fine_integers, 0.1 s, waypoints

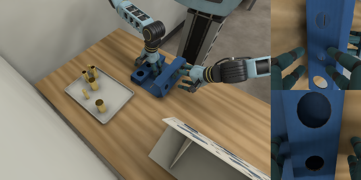R 408 -54 19, 1 -8 -100, -1 -100 8, 112, tips 19 -66 132, 19 66 131, -19 66 131, -19 -66 131. L 410 120 69, -1 -70 -72, -1 -72 70, 36, tips 18 26 131, 19 -26 131, -19 -26 131, -19 25 131. Base. Camera 840 243 594, -41 -38 -83, -63 77 -3
40821,-5370,1914,30653,-83,185,11170,1874,-6614,13177,1857,6598,13081,-1857,6637,13088,-1857,-6629,13096,40989,12023,6919,23708,-125,-43,3619,1833,2609,13082,1857,-2631,13089,-1857,-2625,13085,-1857,2544,13096,0,0,0

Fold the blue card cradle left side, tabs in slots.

40714,-5598,1098,30190,-48,95,11170,1952,-6284,13322,1857,6589,13088,-1857,6628,13095,-1857,-5751,13401,40971,11052,6357,23730,-116,-61,3679,1832,2553,13079,1857,-2665,13089,-1857,-2702,13083,-1857,2582,13104,2,8,-1
